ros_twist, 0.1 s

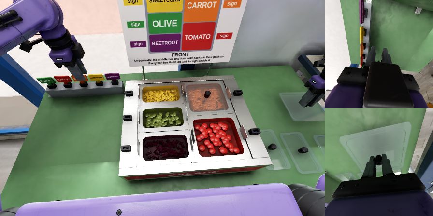R 429 -636 840, -20 1 -98, -4 -100 0, 21. L 527 258 972, 1 0 -100, -100 0 -1, 21. Base. Head -4 58. Camera 119 -6 1363, 53 -4 -85, -7 -100 0

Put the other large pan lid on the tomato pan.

right_twist: {linear: {x: -0.001, y: 0.019, z: 0.224}, angular: {x: 0.00, y: 0.00, z: 0.00}}
right_gripper: {position: 0.000}
left_twist: {linear: {x: 0.000, y: 0.000, z: 0.000}, angular: {x: 0.00, y: 0.00, z: 0.00}}
left_gripper: {position: 0.021}
cmd_vel: {linear: {x: 0.000, y: 0.000}, angular: {z: 0.00}}
head: {pan: 0.00, tilt: 0.00}
